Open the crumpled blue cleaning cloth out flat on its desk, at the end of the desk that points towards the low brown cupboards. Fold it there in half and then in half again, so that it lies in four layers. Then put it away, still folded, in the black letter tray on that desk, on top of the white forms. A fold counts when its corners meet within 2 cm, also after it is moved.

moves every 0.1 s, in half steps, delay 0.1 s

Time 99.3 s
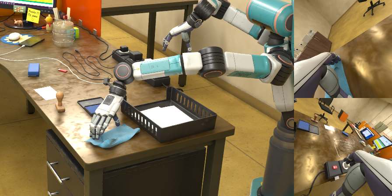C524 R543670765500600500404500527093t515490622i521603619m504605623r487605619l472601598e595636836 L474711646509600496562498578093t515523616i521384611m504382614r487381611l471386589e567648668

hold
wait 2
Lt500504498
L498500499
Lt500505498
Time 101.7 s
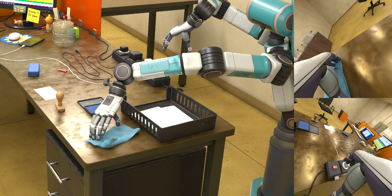C524 R544670765500600500404500527093t515490622i521603619m504605623r487605619l472601598e595636836 L474711646509600495562498578093t514524616i521383611m504381614r487385614l471390592e567649669

L499522497t501511490i500489490m500489491r500484487
L499516497t501506492i500493494m501492493r500491492
L501510498t501503495m501495496r500495495l499496495
L500508500
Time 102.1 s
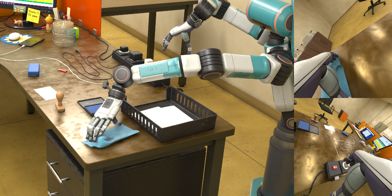C524 R543670765500600500404500527093t515490622i521603619m504605623r487605619l472601598e595636836 L473714645509599495562499578093t514535606i521372601m504370604r487371603l469380583e566650669

hold
Lm500500501
Lt503501498
Lm500501502
Lt504501498m500502502
Lm500503502
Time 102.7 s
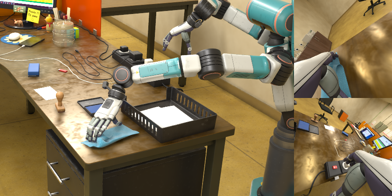C524 R544670765500600500404500527093t515490622i521603619m504605623r487605619l472601598e595636836 L473714645509599495562498578093t513536606i521372601m504368604r487370602l469378579e566650669

Ll500501501
Lt502496502i500504503m500505504r500504504l501503503
L502504501t501494504i500503502m500503501r500506505l501504505
Lt501482512i499509506m500507504
L501504498t502469516i499515508m500511505r500504503l501502503
Lt502469516i499515508
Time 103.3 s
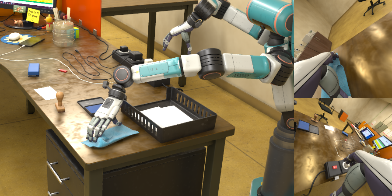C524 R544670765500600500404500527093t515490622i521603619m504605623r487605619l472601598e595636836 L473714646509599495562498578093t514533607i521375604m504370605r487375606l470381584e566650669

Li500512506m500508505r500504503l501503503
Lt503485507i501504503r500504504l501504504
Lt503493504i501499501m500500502r500504503
Lt503498501i501497499r500503502l501502503
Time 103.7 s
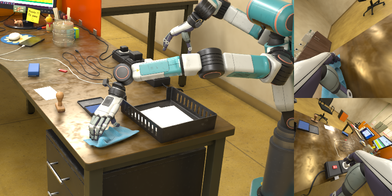C524 R544670765500600500404500527093t515490622i521603619m504605623r487605619l472601598e595636836 L473712646509600496562497578093t512519616i520388611m504381611r487379609l471384587e566650669

L499522497t503501500i500496499r500503502l501502502
Lt502501500m500500501r500503502l500503503
Li500499501m500501502r500504503l500503503
hold
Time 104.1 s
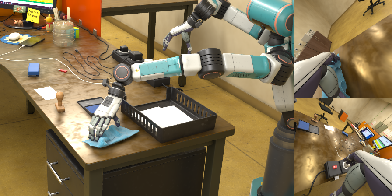C524 R544670765500600500404500527093t515490622i521603619m504605623r487605619l472601598e595636836 L473712646509599496562497578093t512522616i521384610m504380611r488383612l472387590e566650670

Lt503499501l500502501
Ll500501501
L501518498t503499501i501500500r500499500l500499500
L501516498t503503498i501497497m501498499r500495497l499496496
L501514498t502506495i501494495m501496497r500493495l499492492
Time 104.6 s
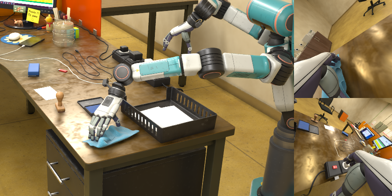C524 R544670765500600500404500527093t515490622i521603619m504605623r487605619l472601598e595636836 L473712645509599496562498578093t512524616i521383611m503380613r488385614l471390592e566650670

L500512500t502506494i500494495m500495497r500490492
L500508500499500502500t502503495m500497498r500494495l499495495
Lt503500497r500496496l499497497
Lt502499498
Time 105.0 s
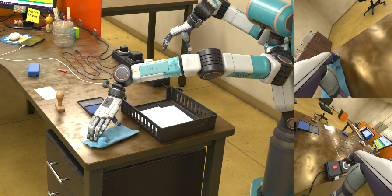C524 R543670765500600500404500527093t515490622i521603619m504605623r487605619l472601598e595636836 L473713645509599495562499578093t514531609i521377606m503374609r488375607l470382585e567650669

Lm501500500
Lt502500498
Lt503501498
hold
L504478500m501501501
L509438501t504502497
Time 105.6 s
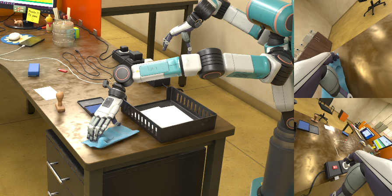C524 R543670765500600500404500527093t515490622i521603619m504605623r487605619l472601598e595636836 L473712645509599495562499578093t514529610i521377605m504374609r487375606l470381583e567648669

L513426501500510500500t502502498
L512452503498524499500t500502498m499500500
L507482500498524499500t500502499
L503496499500514500500t500502499
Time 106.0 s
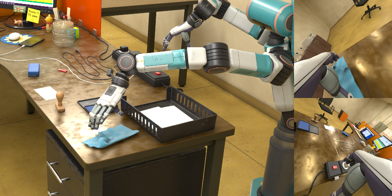C524 R544670765500600500404500527093t515490622i521603619m504605623r487605619l472601598e595636836 L476701646508599493570499571093t515529610i521377605m504375609r487375606l470381583e572642663

hold
hold
hold
L505492503498514499500t500498503i500502502m500504503r500502502l501503504
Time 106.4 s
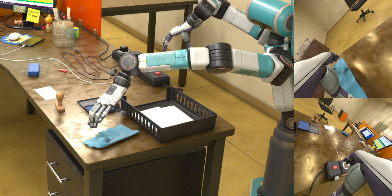C524 R543670765500600500404500527093t515490622i521603619m504605623r487605619l472601598e595636836 L476700646508599493573499568093t515530609i521377605m504375609r487375606l470381583e573642663

L509486504496528500500t500494506i500506505m500507506r500506505l502506506
L513484501497534501500t500489507i500509507m500510508r500509507l502509509
L514486500498536499500t500488507i500511508m500511508r500511508l501510509
L513486501498536499500i500511507m500512507r500511508l500510508
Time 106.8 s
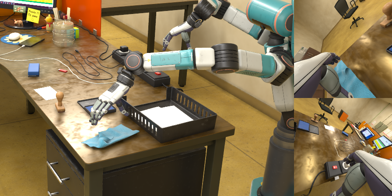C524 R543670765500600500404500527093t515490622i521603619m504605623r487605619l472601598e595636836 L478698646506599489585500552093t515523615i521384611m504383616r488381611l471388590e577640657

L515488503498536499500i500511507m500512506r500511507l500510507
L515490503498536499500t500497500i500511505m500512503r500511504l500509506
L515492503498536499500t500498500i500511504m500511501r500512502l501508505
L515494503498536499500t500496501i500510503m500511500r500512501l501507504
